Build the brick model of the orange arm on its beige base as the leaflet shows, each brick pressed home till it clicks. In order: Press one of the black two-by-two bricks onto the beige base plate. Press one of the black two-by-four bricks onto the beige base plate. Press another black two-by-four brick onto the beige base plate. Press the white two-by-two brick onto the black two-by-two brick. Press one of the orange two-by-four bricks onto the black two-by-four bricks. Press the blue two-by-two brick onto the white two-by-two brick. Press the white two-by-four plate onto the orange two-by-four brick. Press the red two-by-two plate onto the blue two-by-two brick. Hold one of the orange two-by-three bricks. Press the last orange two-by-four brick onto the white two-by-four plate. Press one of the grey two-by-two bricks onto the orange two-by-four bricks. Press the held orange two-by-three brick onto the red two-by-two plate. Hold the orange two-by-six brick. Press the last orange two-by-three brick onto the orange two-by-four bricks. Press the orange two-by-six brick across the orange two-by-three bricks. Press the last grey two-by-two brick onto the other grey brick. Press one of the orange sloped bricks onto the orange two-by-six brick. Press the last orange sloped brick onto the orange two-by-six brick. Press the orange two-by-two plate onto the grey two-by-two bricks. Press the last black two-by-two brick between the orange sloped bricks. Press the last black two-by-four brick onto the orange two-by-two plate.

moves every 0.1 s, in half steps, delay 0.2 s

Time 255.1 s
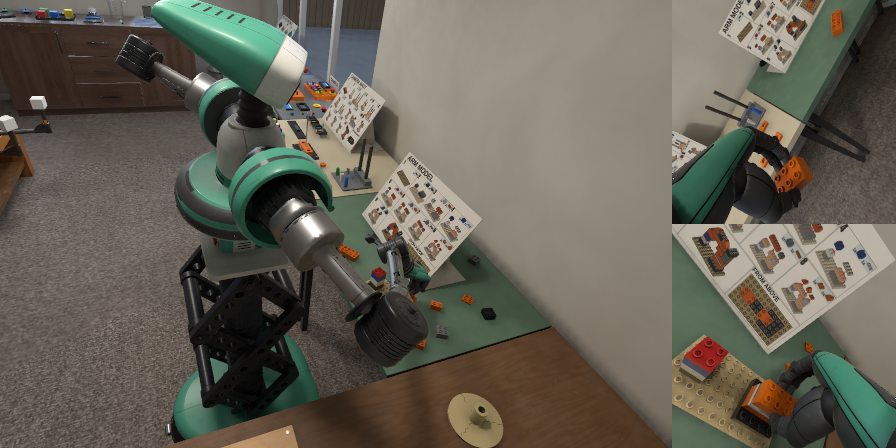C537 R574701440503599488582504558025t514526624i522566626m507567625r489543556l478542551e538627351 L445687576497598521400497500026t517474624i524434625m506435625r490457556l478458551e378583524

R500504500
R500504500
R500504500
R500506498
hold
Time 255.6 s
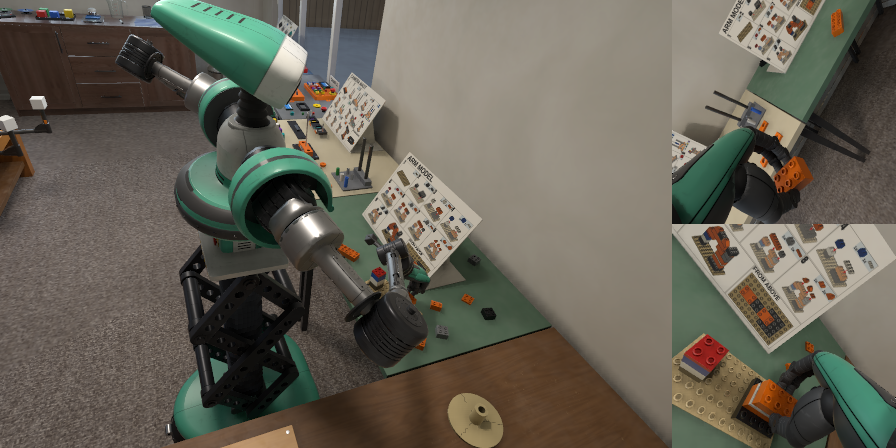C537 R574702440504599488581504558025t514526624i522566625m507567625r489543556l478542551e538627351 L445687576497598521400497500026t516474624i524434625m506434625r490457556l478458551e378583524

R500508498
R500510500
R500512500
R500512500
R500514500
R500516498
hold
R500518498
R500520498
R499520496i499485495m499487495
R499522496
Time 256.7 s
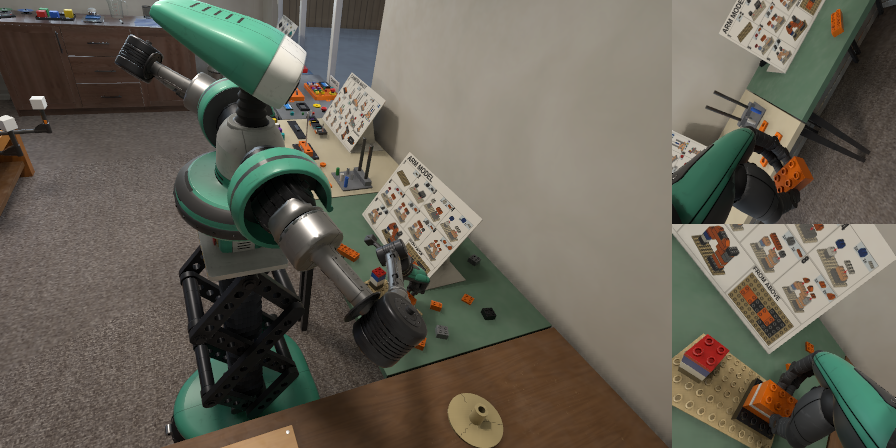C537 R574702441504599488582503558025t513525624i522565625m506566624r489543556l478542551e538628351 L445687576497598521400497500026t516474624i524434625m506434625r490457556l478458551e378583524

R499524496
hold
R499524496
hold
R497526497
R497524497
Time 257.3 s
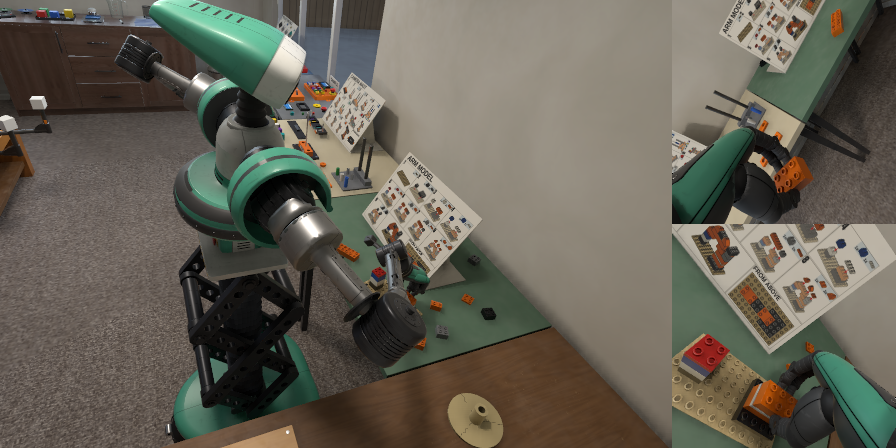C537 R574703441504599488582503558025t513524624i522565625m506565624r489543556l478542551e538628352 L445687576497598521400497500026t516474624i524434625m506434625r490457556l478458551e378583524

R497524497
R497526497
R497528497
hold
hold
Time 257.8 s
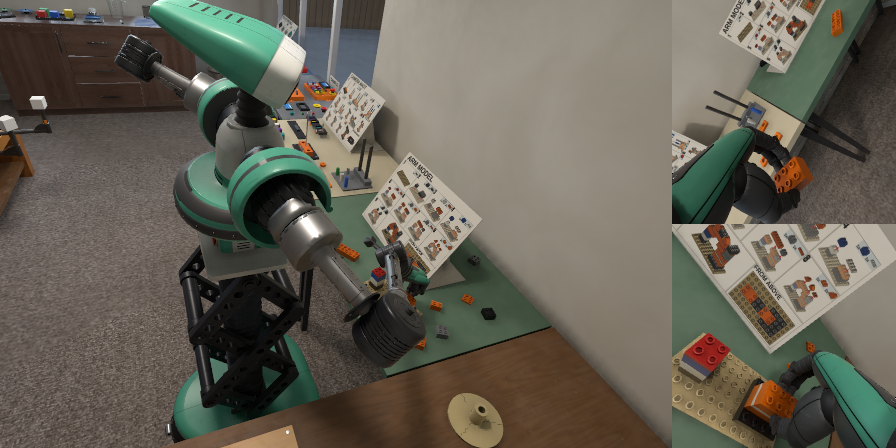C537 R574703441505599489582503558025t513524624i522564625m506565623r489543556l478542551e538628352 L445687576497598521400497500026t516474624i524434625m506434625r490457556l478458551e378583524

hold
R499520494
R499512494
R499506494
R499502496
R499502496
hold
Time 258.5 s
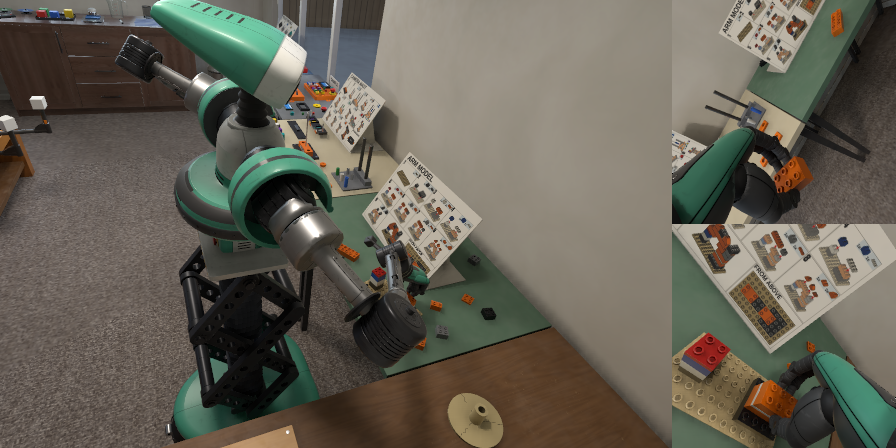C537 R574703441504599488581504558025t513524624i523565625m506565624r489543556l478542551e538628351 L445687576497598521400497500026t516474624i524434625m506434625r490457556l478458551e378583524

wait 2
Rt503525493i499489497m500490497
Rt501509498i500496499m500497499
Rt500499500i500501500m500501500
Rt500499500i500501500
Rt500498500i500502500m500502500
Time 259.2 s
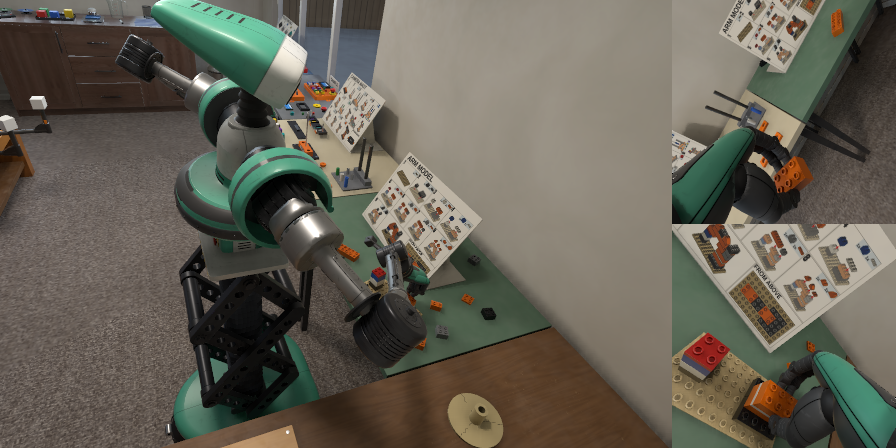C537 R574703440504599488581504558029t514523624i523566625m506567624r489543556l478542551e538628351 L445687576497598521400497500026t516474624i524434625m506434625r490457556l478458551e378583524

Rt500498500i500502500m500502500
Rt500495500i500506500m500506500r500499501l500499501
Rt501492500i500511500m500511501r500500503l500500503
Rm500509501r500499504l500499504
Rl501497504
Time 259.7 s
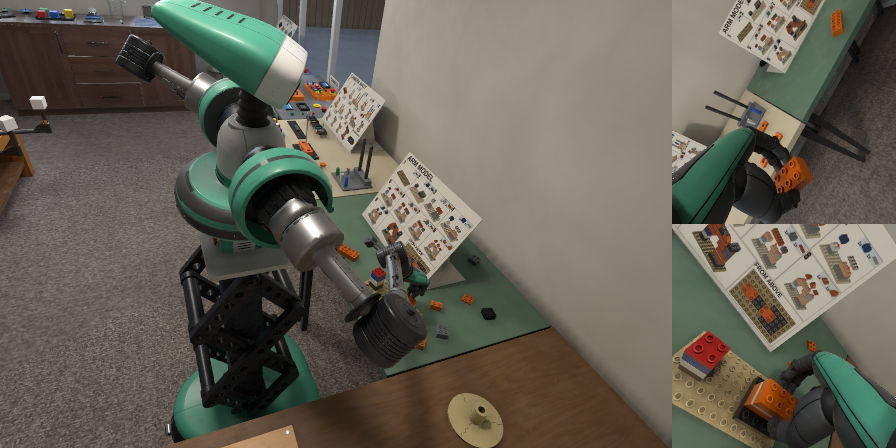C537 R574704440503599488582504558041t514517624i523573625m506574625r490543557l478541552e538628351 L445687576497598521400497500026t516474624i524434625m506434625r490457556l478458551e378583524

Rt501499500m500502500r501497504l501498505
Rr501498504
hold
Rr500500502l500500502
Rr500500502
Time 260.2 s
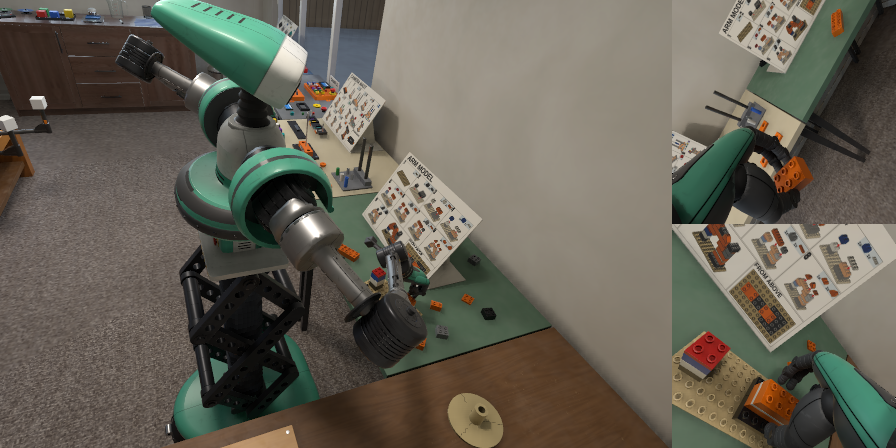C537 R574704440503599488581504558050t515514624i523579625m506579625r491540564l479539559e538628351 L445687576497598521400497500026t516474624i524434625m506434625r490457556l478458551e378583524

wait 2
R500490500
R500480500
R502474498500498500500
R501474496500494502500
R509470494502488502500
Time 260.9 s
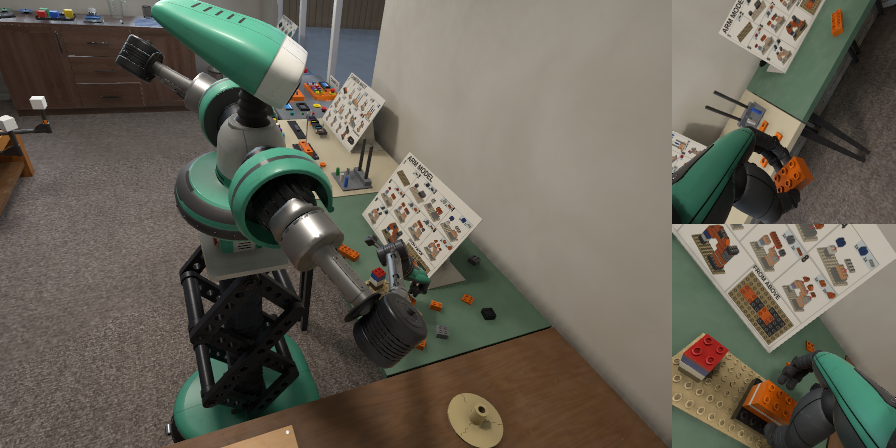C537 R574701440503599488581504558050t515514624i523579625m506579625r491540565l478539560e538627350 L445687576497598521400497500026t516474624i524434625m506434625r490457556l478458551e378583524

R516470490502484502500
R525478482502478502500
R530490479504474501500
R534498476507470503500
R535502474505468505500
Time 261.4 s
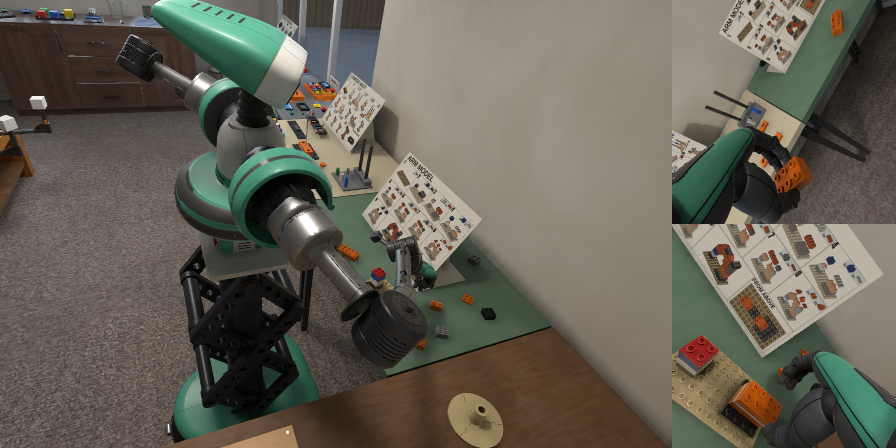C537 R579694437504600491570504571050t515514624i523579625m506579625r491540565l478539560e535620346 L445687576497598521400497500026t516474624i524434625m506434625r490457556l478458551e378583524

R537502474505468503500
R535504474505468503500
R531506475505468503500
R531508475505468503500
R534516476505470503500
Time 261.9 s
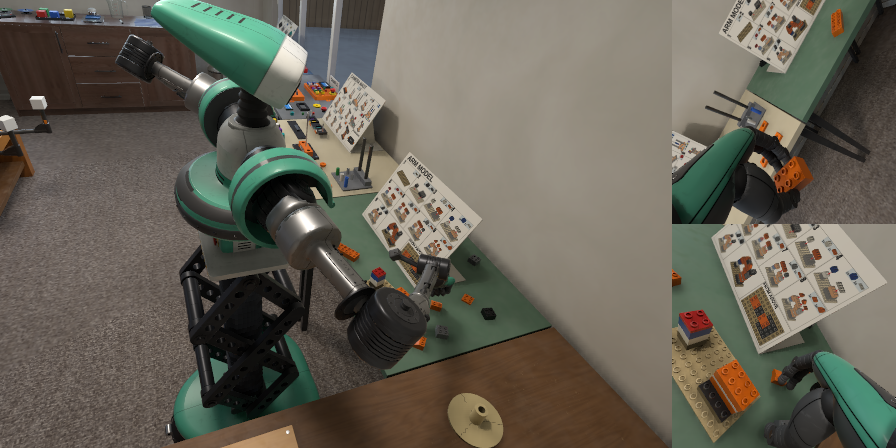C537 R587695431502600496548503588050t515514624i523579625m506579625r491540565l478539560e534617344 L445687576497598521400497500026t516474624i524434625m506434625r490457556l478458551e378583524

R534524478503472503500
R532532479501474504500
R532536479502478502500e519518522
R527536482502482500500
R521534485500486498500
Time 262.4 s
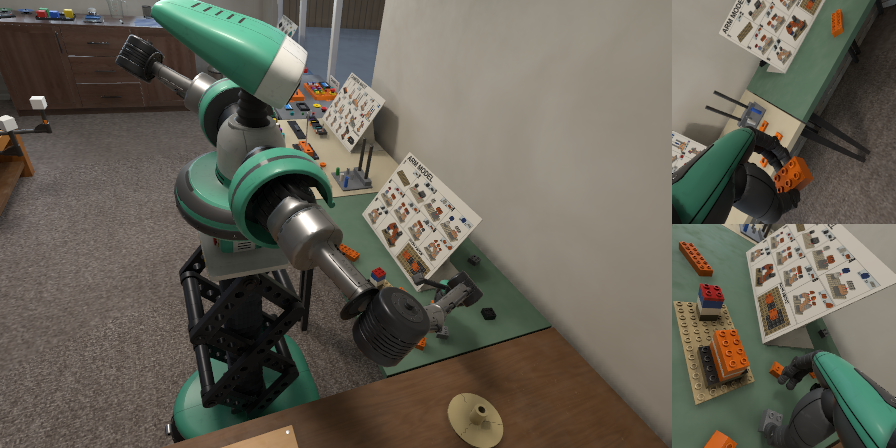C537 R597702424500600500522500598050t515514624i523579625m506579625r491540565l478539560e538621348 L445687576497598521400497500026t516474624i524434625m506434625r490457556l478458551e378583524

R514528491500490500500 Li497516495m499515494
R511520496500494500500
hold
R502502500
hold
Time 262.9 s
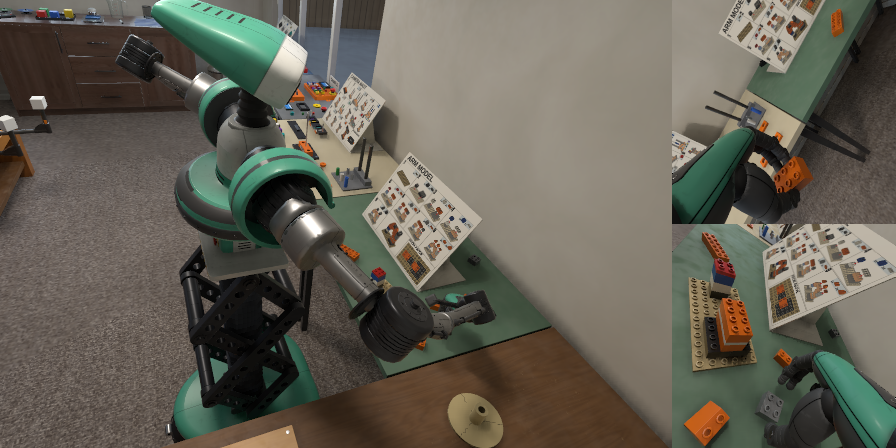C537 R601709422500600500514500599050t515514624i523579625m506579625r491540565l478539560e540625352 L445687576497598521400497500026t515474624i523433625m506434625r490457556l478458551e378583524

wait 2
R500500500
hold
R500504500
R500510500
R500512500
R500512502
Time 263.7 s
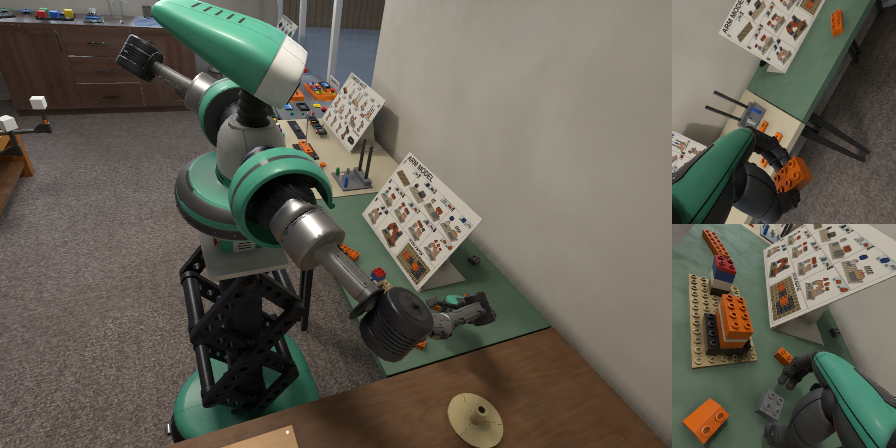C537 R601710422500600500514500599050t515514624i523579625m506579625r491540565l478539560e540626353 L445687576497598521400497500026t515474624i523433625m506434625r490457556l478458551e378583524

R498512502
R498512502
R500510500
R500510500
R500512500
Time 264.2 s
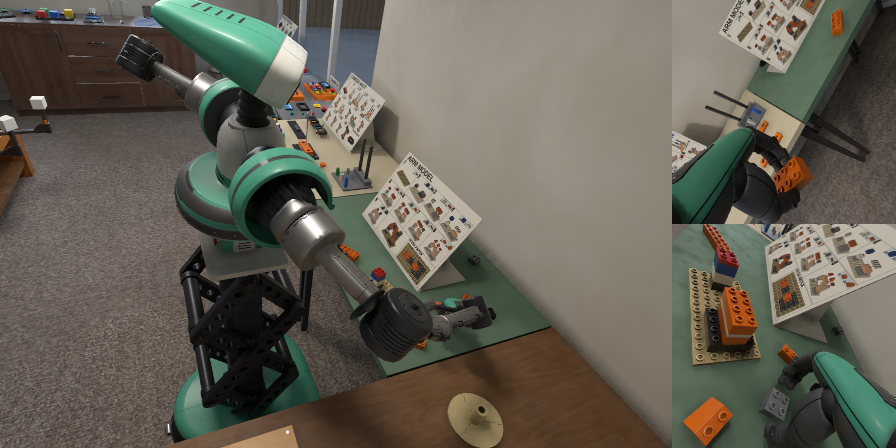C537 R601713422500600500514500599050t515514624i523579625m506579625r491540565l478539560e540627354 L445687576497598521400497500026t515474624i523433625m506434625r490457556l478458551e378583524

R500510498
hold
R500500500
Lt501470490
hold
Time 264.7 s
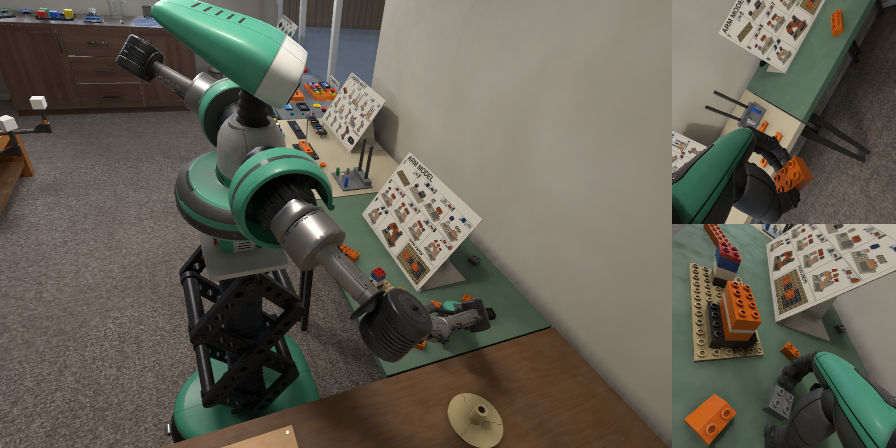C537 R601715422500600500514500599050t515514624i523579625m506579625r491540565l478539560e540628354 L445687576497598521400497500026t515474624i523433625m506434625r490457556l478458551e378583524

hold
Rt500505500i501496500m500496500
Ri501495500m500495500
Rt500505500i500495500m500495500
Rt500504500i500495500m500495500
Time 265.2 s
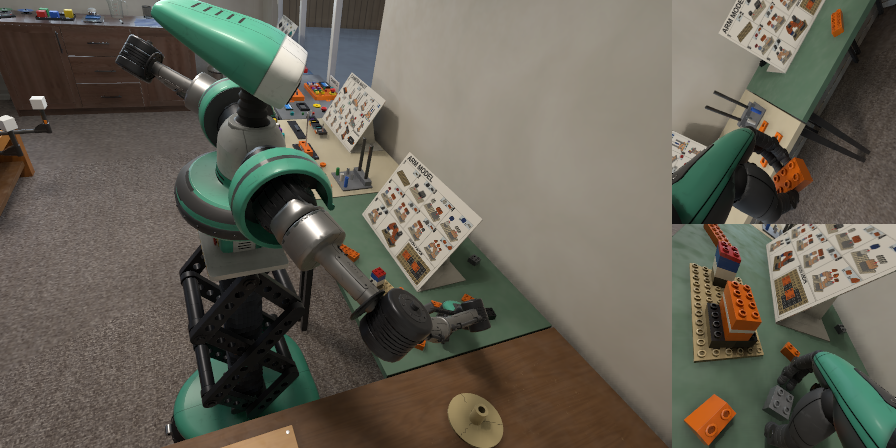C537 R601715422500600500514500599044t515517624i524576625m506576625r491540565l478539560e541628354 L445687576497598521400497500026t514475624i523434625m506434625r490457556l478458551e378583524

Rt500504500i500495500m500495500
Rt500504500i500495500m500495500
Rt500504500i500495500m500495500
Rt500504500i500495500m500495500
Rt500501500i500495500m500495500
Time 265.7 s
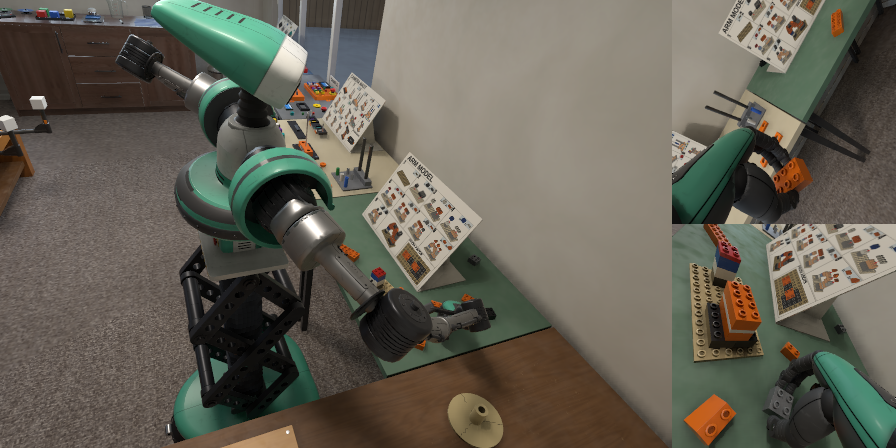C537 R601715422500600500514500599030t515523624i524568625m506569625r491540565l478539560e541628354 L445687576497598521400497500026t514475624i523434625m506434625r490457556l478458551e378583524

Rt500508498i499496499m500497499l501500499 Lt504469489i499515495
Rt502521494i499492497m500493496r500501498l501500497
Rt503532489i498487495m499488494r500500497
Ri498486495m499487494l501500497
Ri498485496m499486495r499500497l500500497
R500500500i498485495
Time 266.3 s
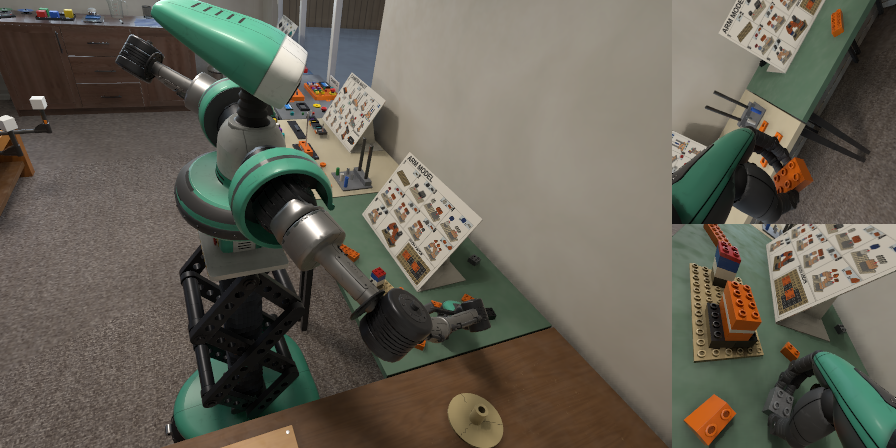C537 R601715422500600500514500599026t515525624i524566625m506566625r491540563l479539557e541628354 L445687576497598521400497500026t514475624i524434625m506434625r490457556l478458551e378583524

Rr500500497l500500498
Rr500501497l500501498
R500496500
R500488500
R500478500500498500500r500501498l500501498
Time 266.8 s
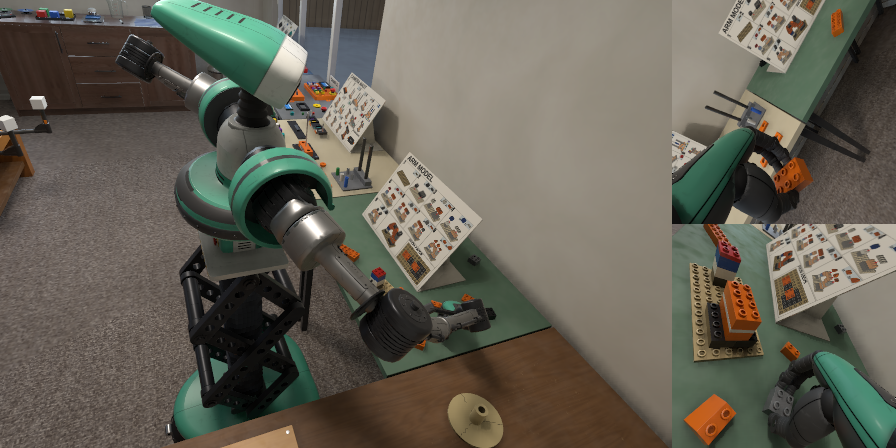C537 R601715422500600500514500599026t515525624i523566625m506566625r490541559l479540553e540628354 L445687576497598521400497500026t514475624i524434625m506434625r490457556l478458551e378583524

R496468501500496500500
R493460504500492500500
R488454509500486500500r500501499l500501499 Lt505469489
R482452510500482500500
R476452511500476502500
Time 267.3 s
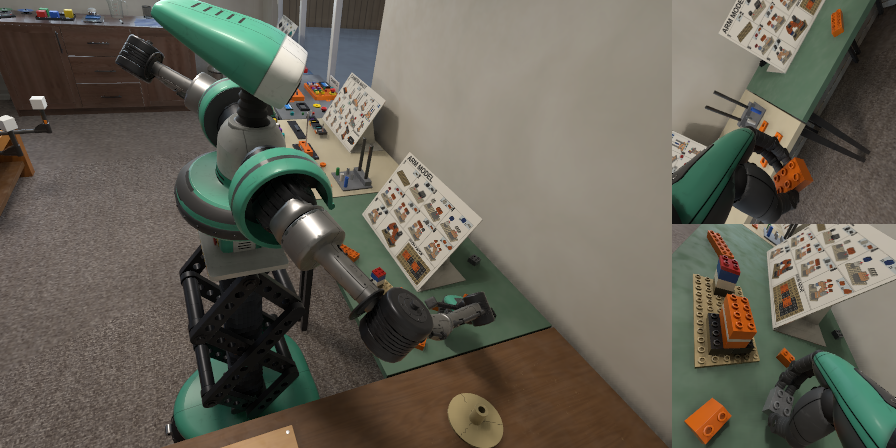C537 R599706423501600500508500600026t515525624i523566625m506566625r490542557l478541551e540624352 L445687576497598521400497500026t514475624i524434625m506434625r490457556l478458551e378583524

R472456510500470502500
R472458512500468502500
R470462515500466502500e507486503
R467466519500466502500
R464472522500466502500
